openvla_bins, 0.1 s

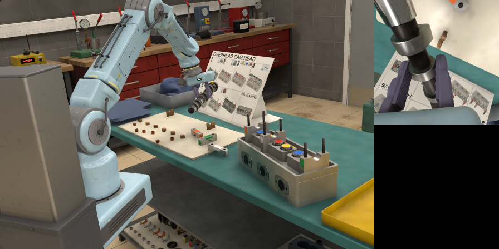R 48 -106 1499, 28 92 26, -91 18 36, 33. Base. Camera 535, -9 -94 -32

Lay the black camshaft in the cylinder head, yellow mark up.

132 128 118 130 140 132 0 128 128 128
